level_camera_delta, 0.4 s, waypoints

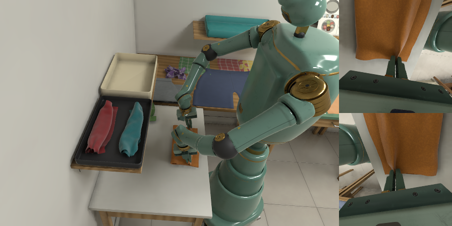R 173 988 966, 27 96 -7, -96 27 3, 4. L 152 989 722, 27 96 4, 96 -27 -5, 5. Base. Camera 1028, 4 68 73, 100 -5 0

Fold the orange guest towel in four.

R513507499500499496499 L513506497500501496499 B500500500
